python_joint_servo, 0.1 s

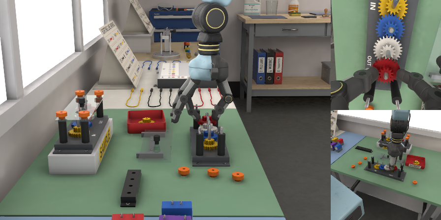R joints 15 38 20 127 -35 20 15, 570 26 82, 1 1 -100, 94 34 2, 31, tips 0 -25 176, 30 95 176, 0 29 178, -30 95 176. Torso joints 566. Base. Camera 284 1317 462, 29 -92 -27, -95 -30 -1
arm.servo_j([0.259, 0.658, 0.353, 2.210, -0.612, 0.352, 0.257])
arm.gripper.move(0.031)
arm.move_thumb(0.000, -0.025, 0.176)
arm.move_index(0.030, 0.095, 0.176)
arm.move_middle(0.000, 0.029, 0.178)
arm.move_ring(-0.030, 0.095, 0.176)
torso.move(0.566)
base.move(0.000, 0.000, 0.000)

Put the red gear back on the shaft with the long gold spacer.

arm.gripper.move(0.016)
arm.move_thumb(0.000, -0.028, 0.175)
arm.move_index(0.030, 0.111, 0.167)
arm.move_middle(0.000, 0.025, 0.177)
arm.move_ring(-0.030, 0.111, 0.168)
